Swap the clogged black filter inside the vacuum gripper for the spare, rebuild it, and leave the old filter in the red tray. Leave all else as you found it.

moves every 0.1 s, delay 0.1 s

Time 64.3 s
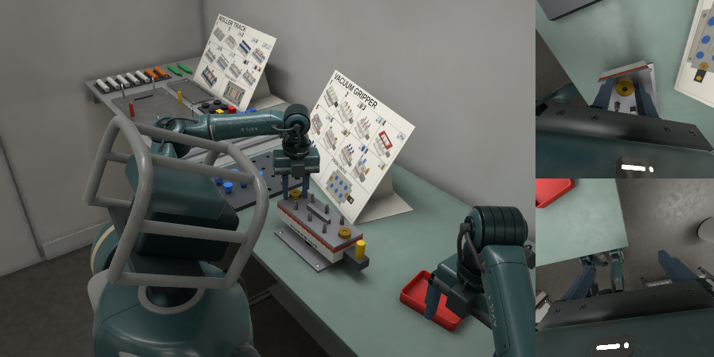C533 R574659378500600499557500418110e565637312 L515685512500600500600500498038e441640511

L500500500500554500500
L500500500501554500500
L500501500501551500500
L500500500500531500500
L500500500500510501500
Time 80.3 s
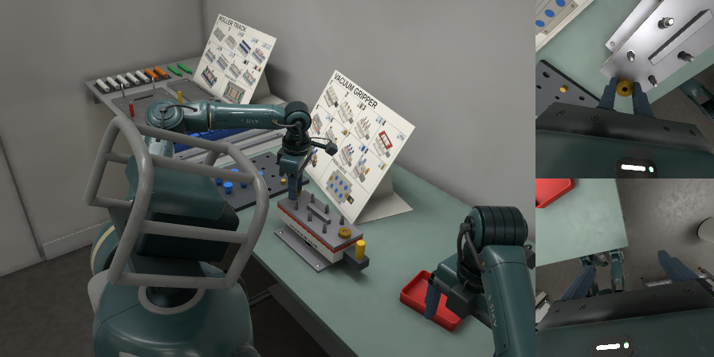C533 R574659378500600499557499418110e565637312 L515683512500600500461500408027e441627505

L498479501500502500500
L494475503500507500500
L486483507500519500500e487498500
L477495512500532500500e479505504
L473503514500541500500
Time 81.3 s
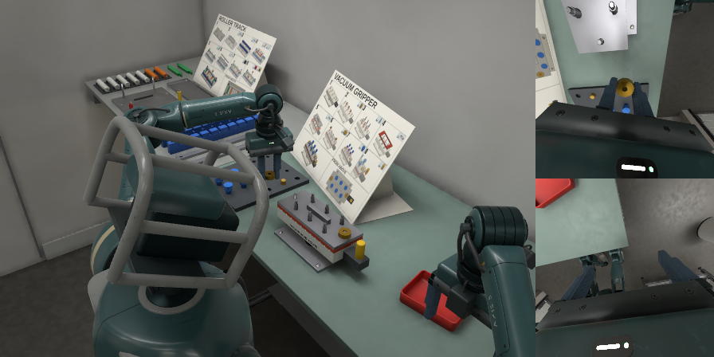C533 R574659378500600499557500418110e565637312 L498676521500600500402500480027e425633508

L475511513500546501500e479514501
L476513513500546500500e481516501
L477516512500546500500e480518500
L479519511500545500500e483517500
L483523509500542500500e486517500
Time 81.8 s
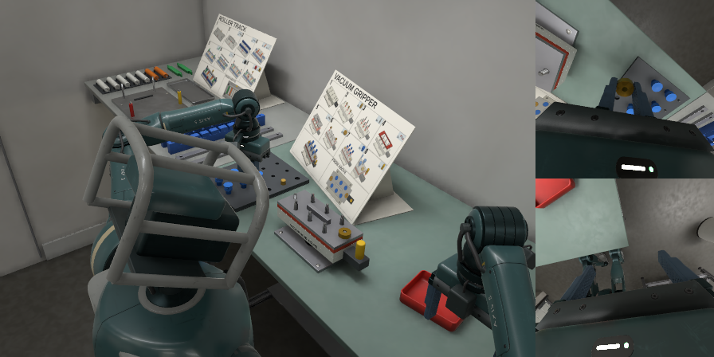C533 R574659378500600499557500418110e565637312 L484683528500600500421500561027e413642509

L487526507501536500500e487515499
L492527504501523500500
L496526502500510500500
L499522501
L500516500500501500500
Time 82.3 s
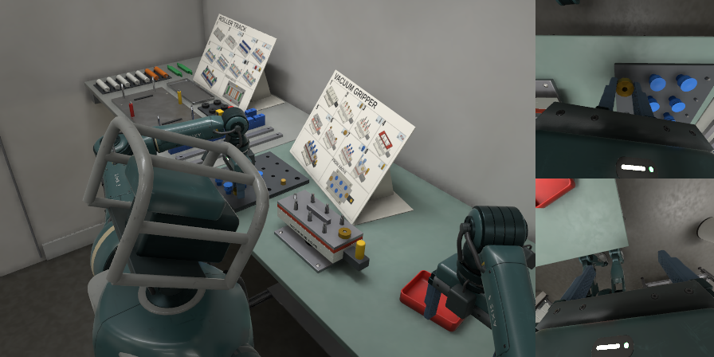C533 R574659378500600499557499418110e565637312 L478697531500600500464500593027e407650509

L500511499
L500507500
hold
L500500500
hold
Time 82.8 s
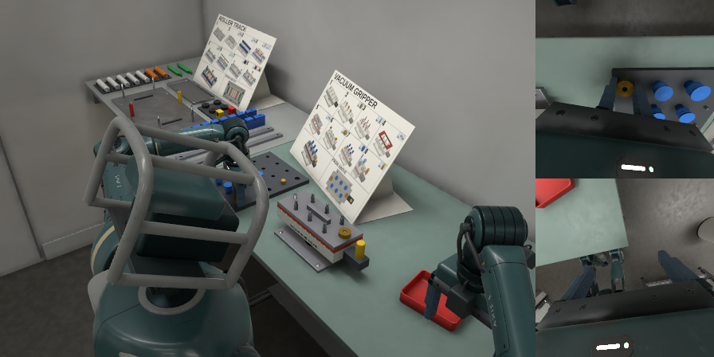C533 R574659378500600499557499418110e565637312 L478702532500600500465500594027e406652509

hold
L500500500500500500518
hold
hold
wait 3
L500495500
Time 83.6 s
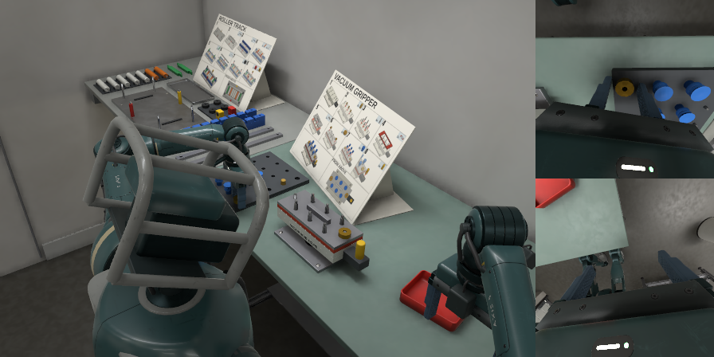C533 R574659378500600499557499418110e565637312 L478702532500600500465500594045e406652509

L501485499
L503474497500503500500
L506465495500509500500
L510462491500520500500
L516464485500533500500e514480500
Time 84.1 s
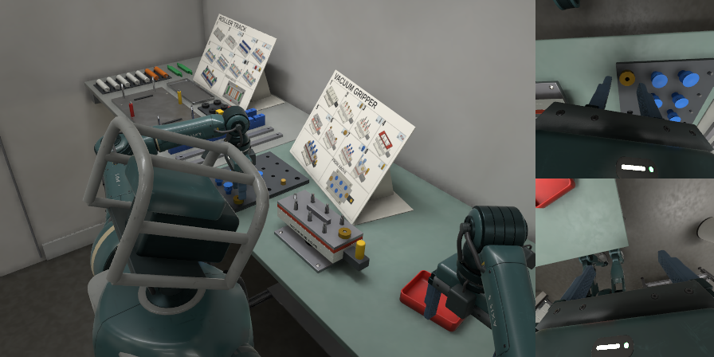C533 R574659378500600499557499418110e565637312 L479692530500600500471500596045e408649509

L522470479500542500500e519477500
L527477475500545501500
L530485473500546500500
L531491472500546500500
L531494472500546500500
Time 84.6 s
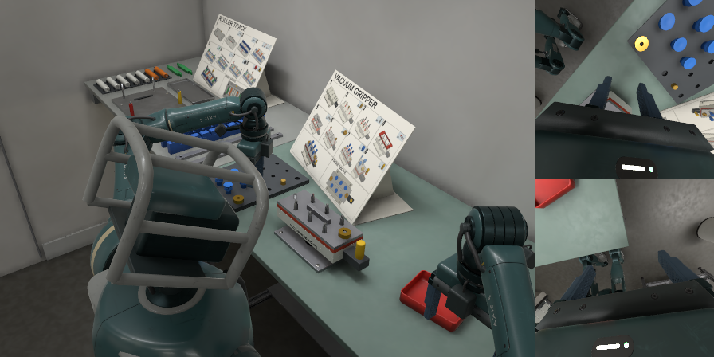C533 R574659378500600499557499418110e565637312 L492677519500600500545500590045e419639509

L532495471500545500500e529487498
L532495471500546500500e530487497
L532494471500546500500e531490496
L532495471500545500500e532492495
L532496470500546500500e533494494
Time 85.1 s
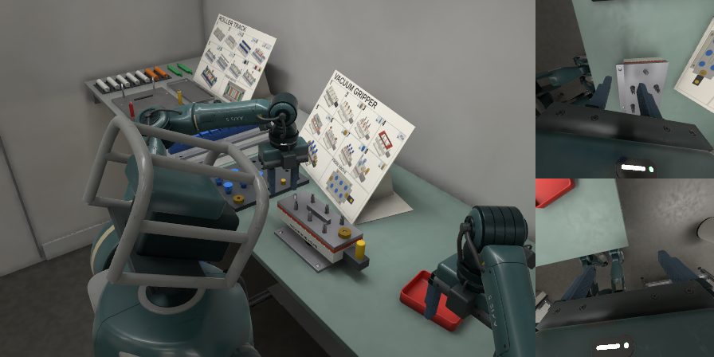C533 R574659378500600499557499418110e565637312 L509674503499600501597500523045e436632508

L531495471499546500500e534495493
L531495472499545500500e534496491
L532496471500545500500
L532496471500546499500
L532499471500545499500
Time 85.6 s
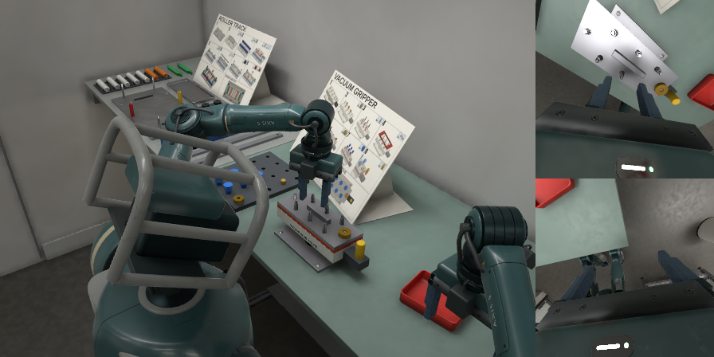C533 R574659378500600499557499418110e565637312 L527671487499600500580501441045e455629503

L531504472500544500500
L526513477500535500500e527505488
L517524485500522499500
L508527493500511499500
L502524497
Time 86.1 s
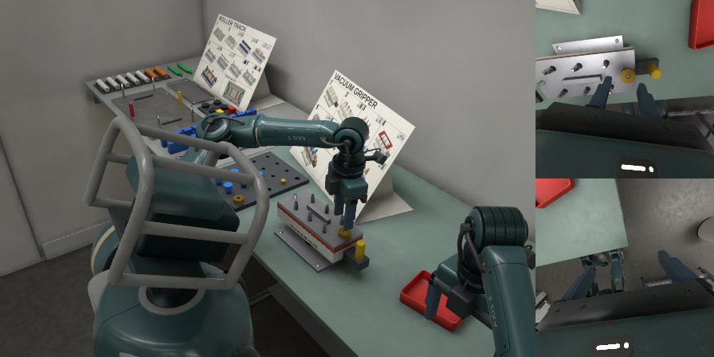C533 R574659378500600499557499418110e565637312 L541676474500600500523500403045e471632498

L500518499
L500512501
L500506501
hold
hold
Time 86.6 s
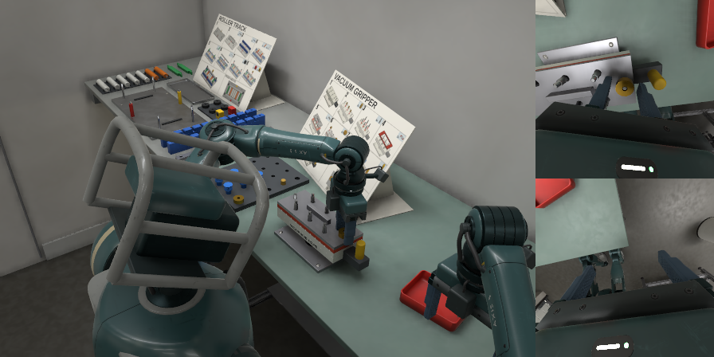C533 R574659378500600499557499418110e565637312 L542685473500600500520500402045e472636499

hold
L500501500500500500475
hold
hold
hold
hold
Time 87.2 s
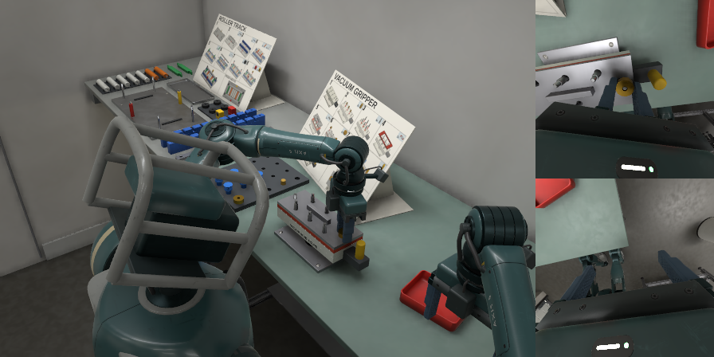C533 R574659378500600499557499418110e565637312 L542685473500600500520500402027e471636499

hold
L500501500500497500500
L500501500500492500490
L500501500500477500500
L500501500500458500500e500492497
L500501500500446500500
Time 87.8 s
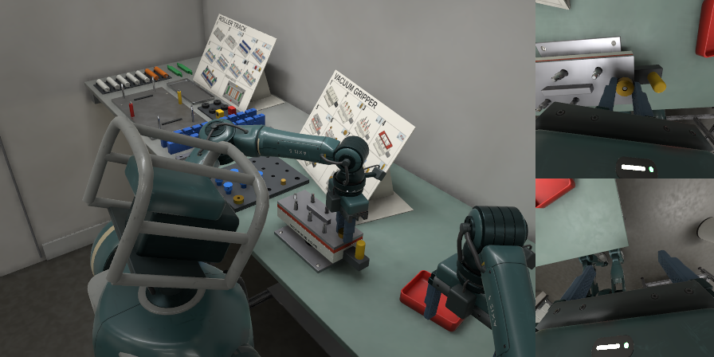C533 R574659378500600499557499418110e565637312 L542685473500600500536500407027e471636499

L500501500500442500500
L500501501499441500500e499491496
L500501501499441500500
L500501501500442500500
L500501501500442500500
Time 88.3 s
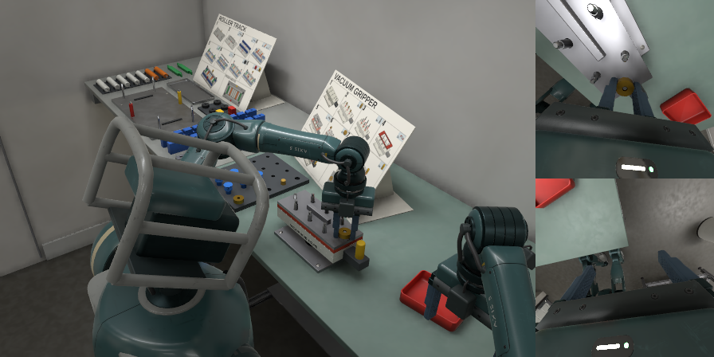C533 R574659377500600499557500418110e565637312 L542685473500600500599500488027e471631497

L500501501500441500500e498488495
L499501501500441499500
L499501501500441499500
L499501501500441500500e498488493
L499501501500441500500
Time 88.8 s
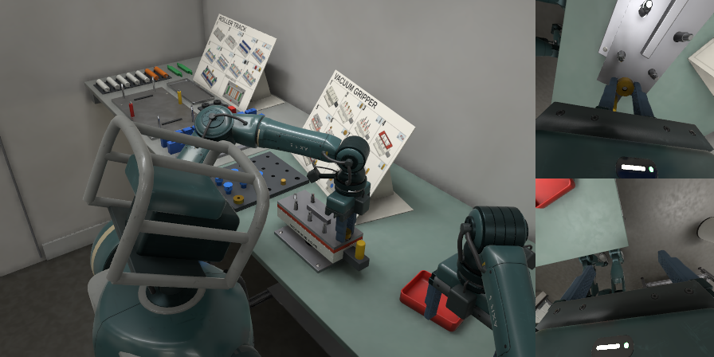C533 R574659378500600499557500418110e565637311 L542685473500600500555500583027e470625494

L499501501500441500500
L499501500500442500500
L499501500500442500500e498486490
L499501500500441500500
L499501500500441500500
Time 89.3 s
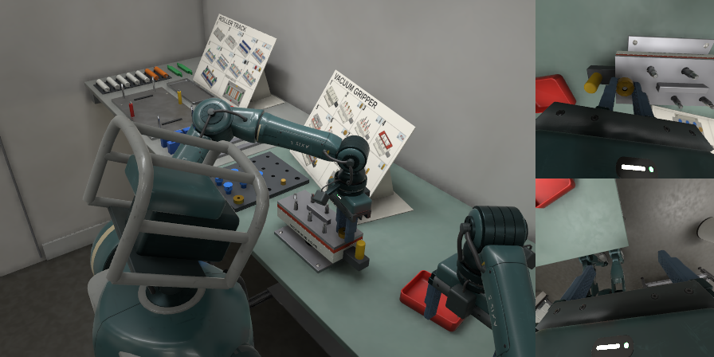C533 R574659378500600499557499418110e565637312 L542685473500600500450500587027e470619490

L499501500500442499500e498494495
L499501500500442499500e499500500
L499501500500441500500e499500500
L499501499500441500500e500500501
L500501499500442499500
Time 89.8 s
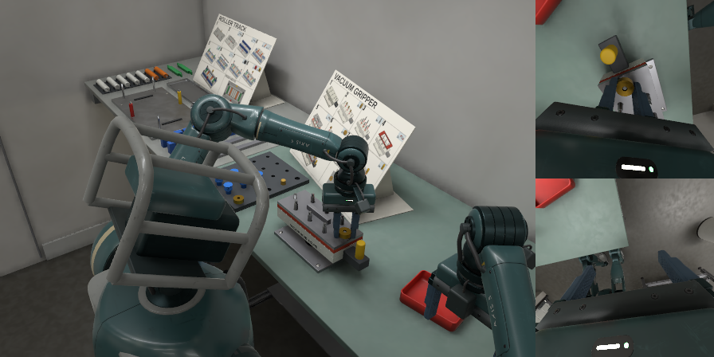C533 R574659378500600499557499418110e565637312 L542685473500600500400500493027e470616487

L500501499500443499500
L500501500500455499500
L500501500500478499500
hold
hold
